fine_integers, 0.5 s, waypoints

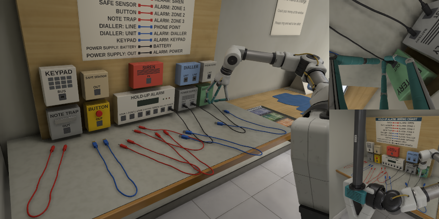R 678 -308 47, 34 -5 -94, 93 -13 34, 10, tips 0 -19 167, 7 3 198, -7 3 199. Base. Camera -26 717 495, 67 -63 -39, -67 -74 5
67836,-30771,4697,21555,18770,3272,1030,0,-1895,16730,701,295,19836,-741,325,19857,0,0,0

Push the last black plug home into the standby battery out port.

69860,-31023,5378,21599,18806,3302,1010,0,-1897,16766,-775,74,19325,737,97,19360,1,0,0
